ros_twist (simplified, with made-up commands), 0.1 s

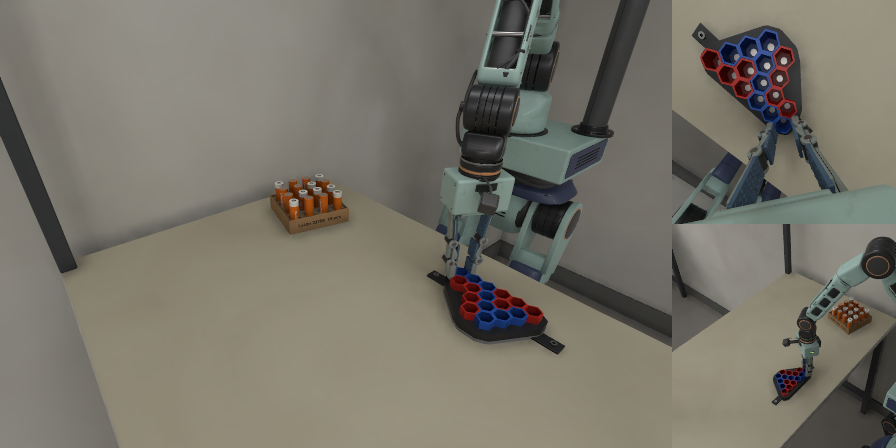R 441 163 44, 0 0 -100, 87 -50 0, 25. Base. Camera 978 472 462, -54 -68 -50, -78 62 0

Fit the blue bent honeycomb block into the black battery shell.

twist: {linear: {x: 0.000, y: 0.000, z: 0.000}, angular: {x: 0.00, y: 0.00, z: 0.00}}
gripper: {position: 0.036}
cmd_vel: {linear: {x: 0.000, y: 0.000}, angular: {z: 0.00}}
